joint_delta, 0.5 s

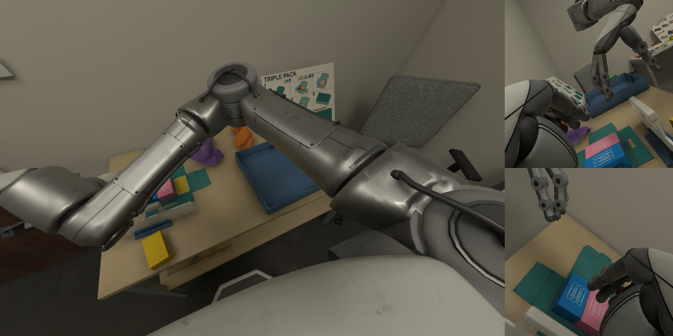R joints 95 6 -85 113 55 -98 122, 450 225 164, 0 -1 -100, 100 7 0, 96, tips 9 -6 134, 25 110 136, 7 103 135, -12 103 131. L joints 32 71 -22 80 141 -88 -72, 547 401 152, -12 -50 -85, -10 86 -49, 104, tips 9 10 133, 25 -112 135, 6 -112 136, -11 -113 131. Torso joints 677. Base. Camera 126 -23 590, 59 -23 -78, -36 -93 0

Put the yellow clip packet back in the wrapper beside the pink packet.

R478603485522474559428489t501506500i500492500m500497500r500498500 L500501501501501500501500t501500501i500500500m500500499r500500500 T499 B500500500
